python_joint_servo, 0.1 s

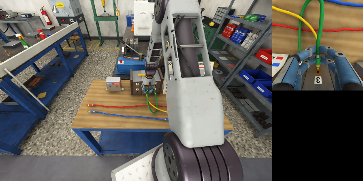R joints 20 46 108 0 24 -89, 678 -185 944, 3 -1 -100, 35 93 0, 6, tips 18 -10 148, 18 11 147, -18 14 146, -18 -13 145. Torso joints 572. Base. Head -25 45. Camera 175 156 1547, 64 -30 -71, -42 -91 0
arm.servo_j([0.349, 0.808, 1.890, -0.003, 0.415, -1.555])
arm.gripper.move(0.006)
arm.move_thumb(0.018, -0.010, 0.148)
arm.move_index(0.018, 0.011, 0.147)
arm.move_middle(-0.018, 0.014, 0.146)
arm.move_ring(-0.018, -0.013, 0.145)
torso.move(0.572)
base.move(0.000, 0.000, 0.000)
head.move(-0.437, 0.785)

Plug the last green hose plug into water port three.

arm.servo_j([0.348, 0.810, 1.880, -0.004, 0.426, -1.558])
arm.gripper.move(0.000)
arm.move_thumb(0.018, 0.020, 0.131)
arm.move_index(0.018, -0.026, 0.123)
arm.move_middle(-0.018, -0.021, 0.125)
arm.move_ring(-0.018, 0.021, 0.126)
head.move(-0.439, 0.785)
